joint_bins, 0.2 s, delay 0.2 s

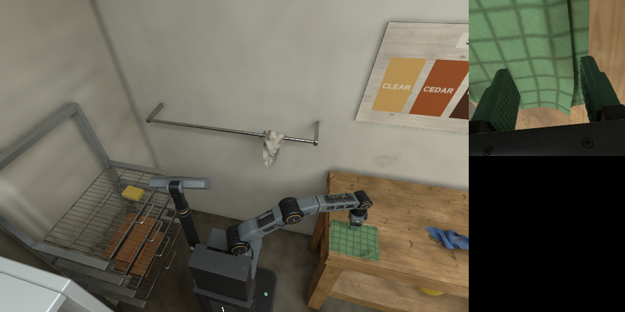R joints 66 47 50 -1 81 24, 295 -552 979, 0 -6 -100, 100 -1 0, 60. Torso joints 416. Camera -519 -208 2147, 69 23 -69, 27 -96 -5

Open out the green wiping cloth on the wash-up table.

128 137 124 128 123 128 162 128
